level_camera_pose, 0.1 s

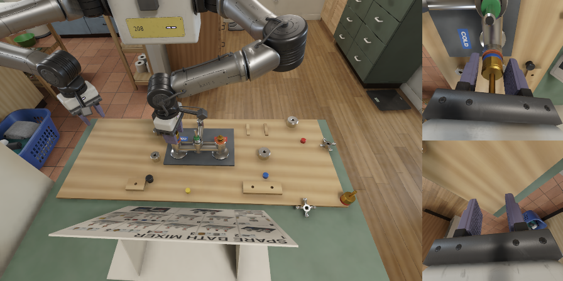R -410 466 489, 0 100 0, -68 0 -73, 40. L -144 512 438, 0 100 1, -25 1 -97, 42. Base. Camera 1485, -4 78 62, 100 5 0
R397616372500600500432500427040 L464628359500600501475501403042 B500500500

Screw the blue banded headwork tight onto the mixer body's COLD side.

L464628359500600501475501403039
